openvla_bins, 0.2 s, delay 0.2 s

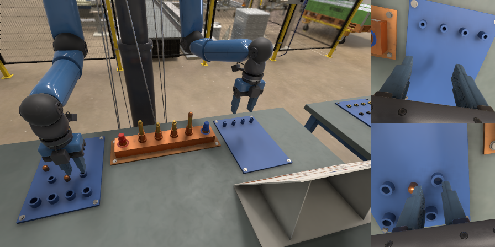R -338 137 567, -5 76 65, 96 -14 23, 28. L 220 -58 721, -5 76 65, 96 -13 23, 60. Base. Camera 539, 5 -76 -65

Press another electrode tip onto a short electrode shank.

124 130 128 128 128 128 76 128 128 128 128 128 128 163 128 128 128
